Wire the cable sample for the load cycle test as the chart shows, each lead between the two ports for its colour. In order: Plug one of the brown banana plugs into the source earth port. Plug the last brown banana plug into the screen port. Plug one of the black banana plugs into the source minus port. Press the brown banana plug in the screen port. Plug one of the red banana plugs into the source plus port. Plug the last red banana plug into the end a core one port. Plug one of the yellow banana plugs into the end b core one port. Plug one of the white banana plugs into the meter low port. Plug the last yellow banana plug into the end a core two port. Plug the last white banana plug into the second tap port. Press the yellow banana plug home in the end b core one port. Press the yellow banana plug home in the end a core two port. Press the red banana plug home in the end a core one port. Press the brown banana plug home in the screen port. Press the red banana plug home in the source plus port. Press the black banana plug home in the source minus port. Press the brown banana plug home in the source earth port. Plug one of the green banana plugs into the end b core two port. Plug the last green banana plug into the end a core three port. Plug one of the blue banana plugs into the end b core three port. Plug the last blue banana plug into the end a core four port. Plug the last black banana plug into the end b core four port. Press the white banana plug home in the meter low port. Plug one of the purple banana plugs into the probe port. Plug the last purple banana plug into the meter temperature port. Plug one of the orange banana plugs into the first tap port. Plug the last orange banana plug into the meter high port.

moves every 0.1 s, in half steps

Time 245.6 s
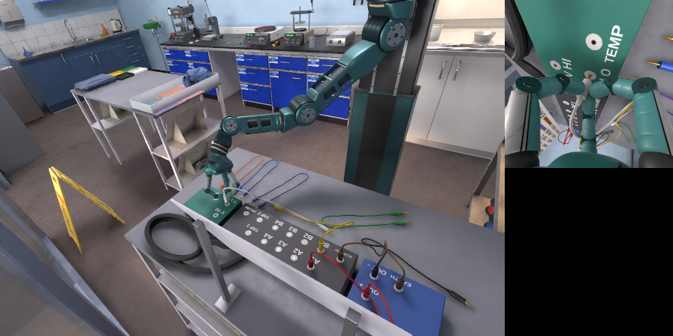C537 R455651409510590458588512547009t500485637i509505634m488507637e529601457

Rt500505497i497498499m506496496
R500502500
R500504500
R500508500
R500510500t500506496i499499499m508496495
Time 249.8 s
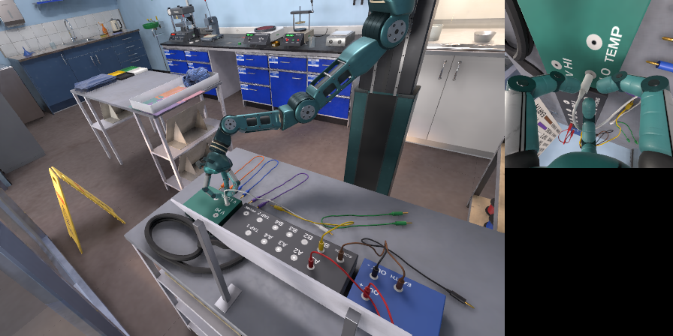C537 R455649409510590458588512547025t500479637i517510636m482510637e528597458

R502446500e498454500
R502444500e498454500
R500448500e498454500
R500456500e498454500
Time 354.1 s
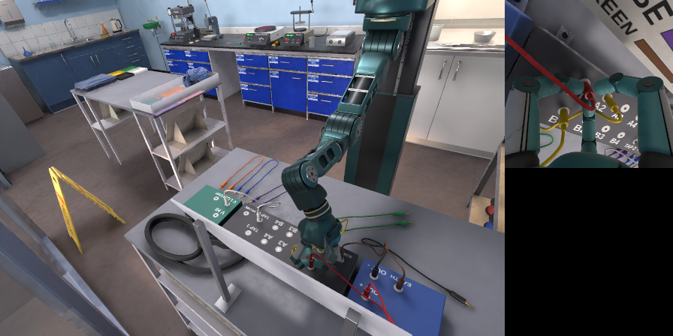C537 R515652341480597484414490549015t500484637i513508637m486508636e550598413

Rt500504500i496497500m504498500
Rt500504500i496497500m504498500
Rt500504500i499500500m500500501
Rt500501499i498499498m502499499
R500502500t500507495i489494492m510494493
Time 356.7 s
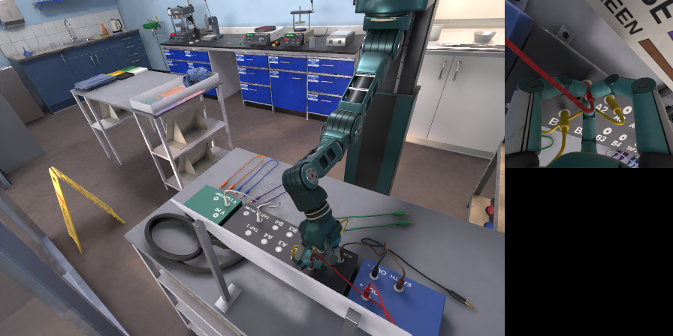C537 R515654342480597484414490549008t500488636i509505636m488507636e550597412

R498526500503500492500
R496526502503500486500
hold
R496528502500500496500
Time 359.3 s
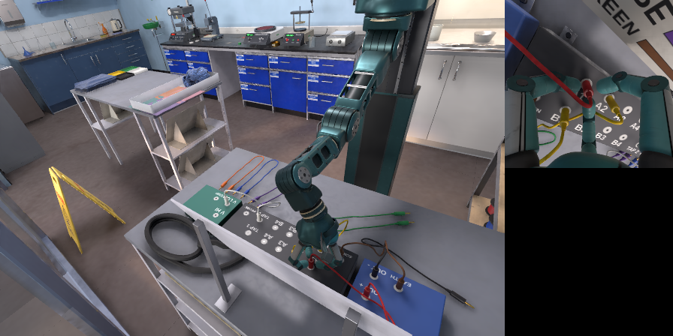C537 R515653341486598484413495549024t500479637i517510636m483510636e548593412

R500504500t500501500m497502501
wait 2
Rm500500501
Rm501500500
R500502502m501499500
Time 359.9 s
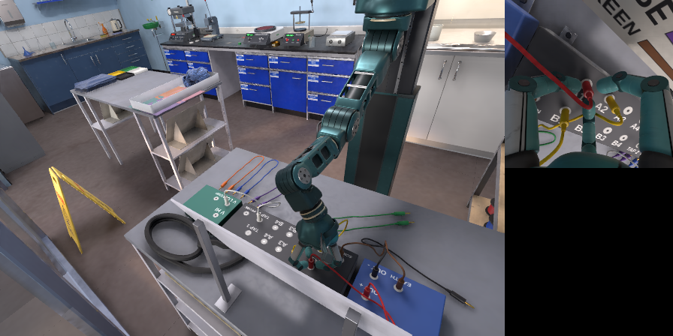C537 R515653341486598484413495549025t500480637i517510637m481511637e548593412

R500506502
Rm501499500
hold
Rm501499500
hold
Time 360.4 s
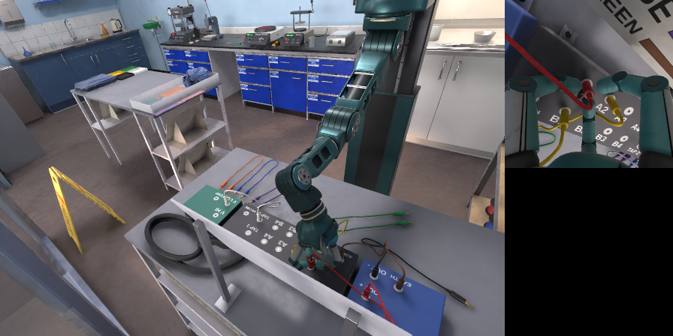C537 R515654342486598484413495549023t500480637i517510637m483510636e548593412

R502498500
R502484500
R500470500
R500454500
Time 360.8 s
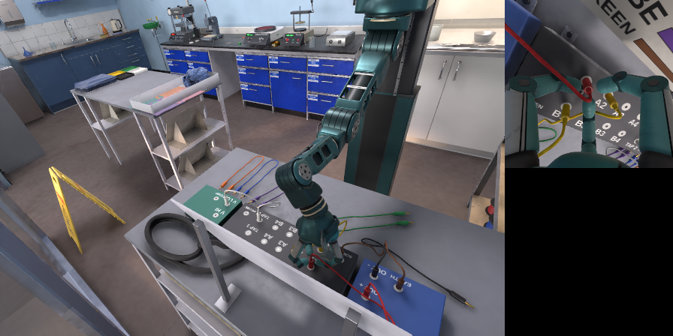C537 R515649342486598484413495549023t500480637i517510637m483510636e548594412

R500446500500502500500
R506442500502504500500
R512446501502508498500
R526458504502518494500
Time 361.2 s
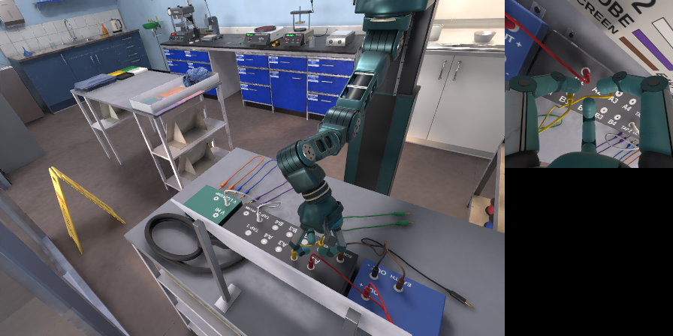C537 R517637342486598486416496553023t500480637i517510637m483510636e548593411

R538474507505528490500
R542486507505532490500
R540496507505532490500
R538500507505534490500
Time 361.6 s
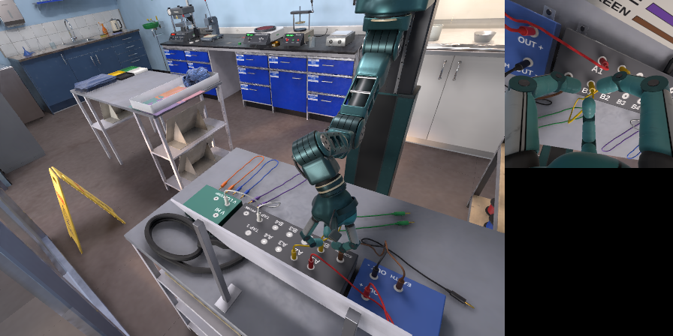C537 R526635344491599492430499572023t500480637i517510637m483510636e553600412

R538502507505534490500
R540510507505532490500
R538522507505530490500
R528536506503524492500
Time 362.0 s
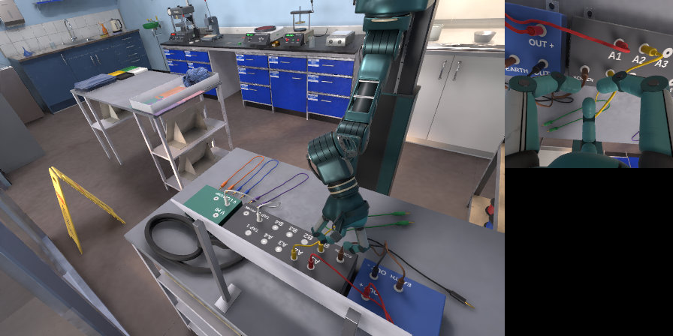C537 R533637345496600496447501585023t500480637i517510637m483510636e558607413

R518550503502516496500
R508558501
R502558500
R500548500
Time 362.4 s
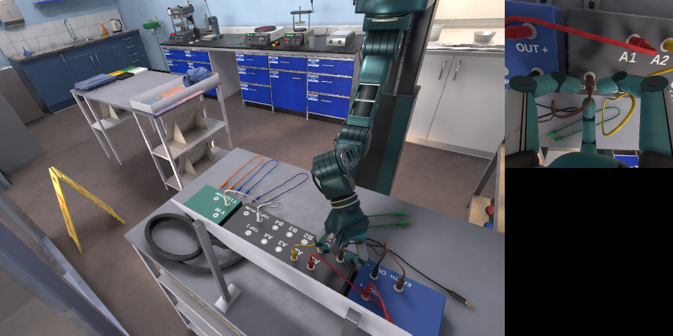C537 R535650346497600498453501588023t500480637i517510637m483510636e561612416

R500534500
R500516500
hold
hold
hold
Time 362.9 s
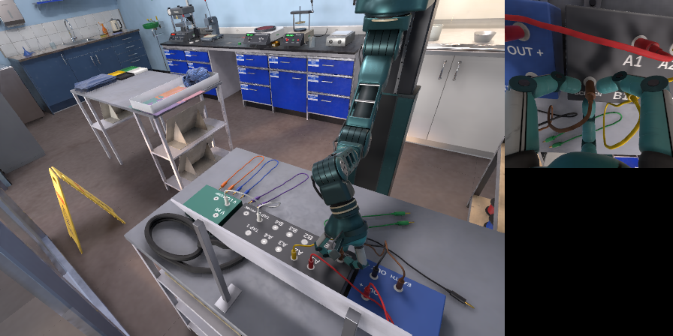C537 R535653345497600497453501588023t500480637i517510637m483510636e561613417

hold
hold
R498498500
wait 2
Rt500501500i499500500
R500498500t500505500i495497500m504498500
R498496500
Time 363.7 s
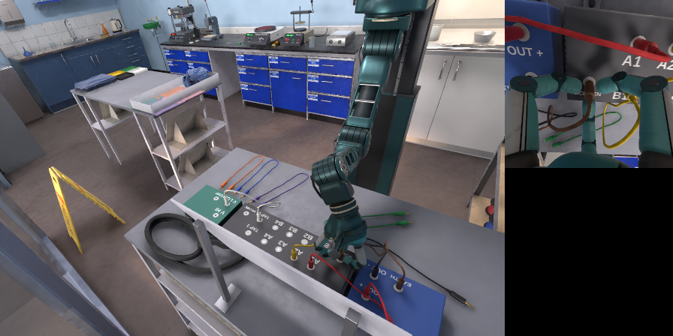C537 R535653345497600498453501588021t500482637i516509637m483510637e561613417

Rt500505500i495497500m504497500
Rt500504500i495497500m504497500
Rt500504500i495497500m504497500
Rt500505500i495497500m500500499
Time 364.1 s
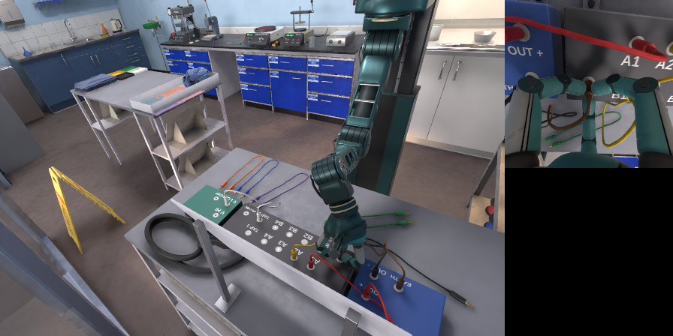C537 R535652345497600497453501588009t500487637i510506638m488507637e561613417

Rt500503497i496498496m505497496
Rt500508493i489493489m512493490
Rt500509491i486492486m515491487
Rt500509493i487492489m514492489
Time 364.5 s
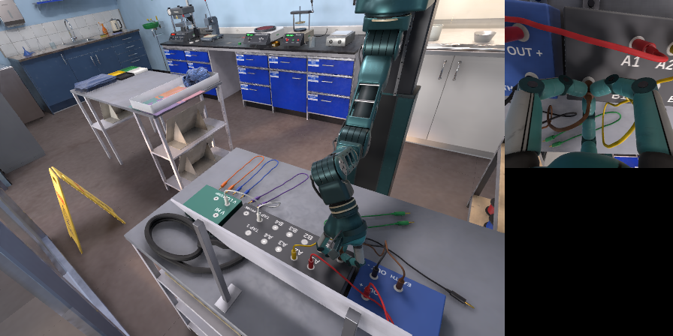C537 R535653346497600498453501588007t500489636i510506636m488507636e561613417

R500500500
R500504500
R500506502
R502510502t500509493i486492488m515491488
R502512502t500510492i484491486m517490487
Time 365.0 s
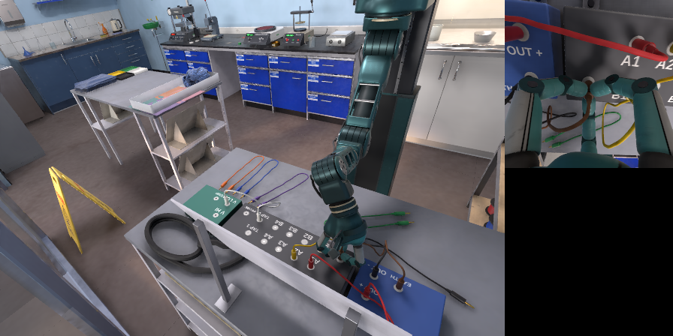C537 R535653346497600497453501588007t500489636i510506636m488507636e561613417

R502516502t500512491i482490484m519489485
R500520502t500512490i482490483m519489484
R500522502i481490483
R500524504i481490483
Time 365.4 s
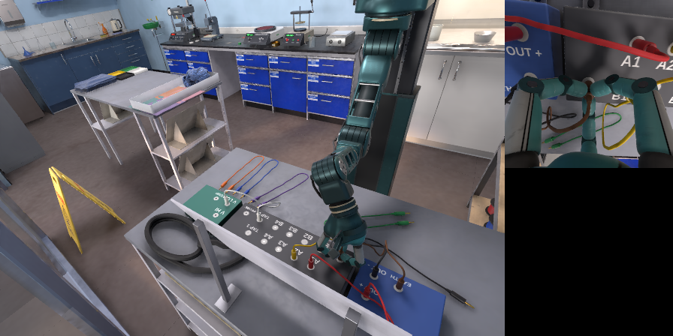C537 R535653346497600497453502588008t500489635i510506636m488507635e561613417

R502524504
R502522504
hold
hold
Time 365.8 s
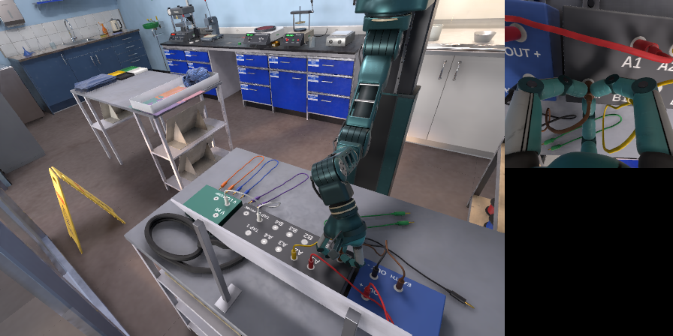C537 R535654346497600496453502588008t500489635i510506636m488507635e561614417

R500516502
R500508502
R500500502
R500492500
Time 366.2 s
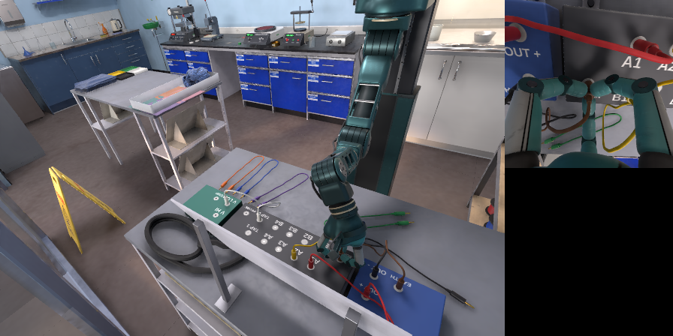C537 R535654346497600497453501588007t500489635i510506636m488507636e561614417

R500490500
Rt500509494i485493487m516491488
Rt500508494i486493488m514492489
Ri486493488
